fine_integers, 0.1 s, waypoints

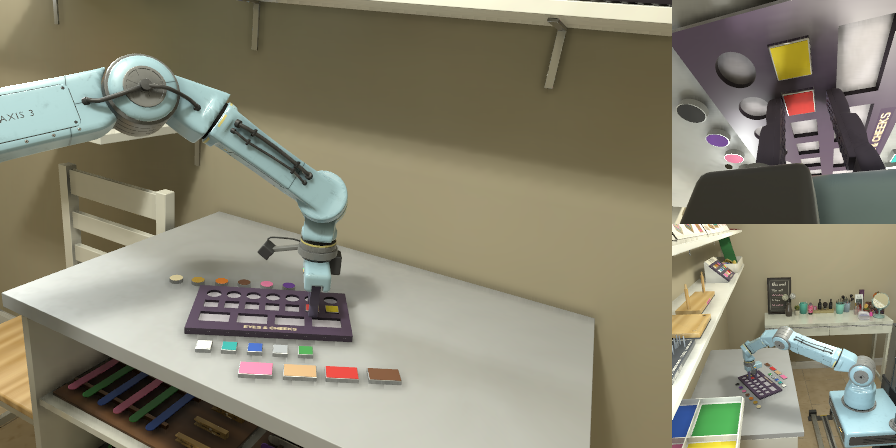R 612 -384 26, 0 0 -100, -86 -51 0, 33. Camera -145 -758 478, 86 39 -34, 45 -89 10
61162,-38396,2631,27315,-15502,-9,3299

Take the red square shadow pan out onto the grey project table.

61246,-38358,2610,27256,-15620,-70,0
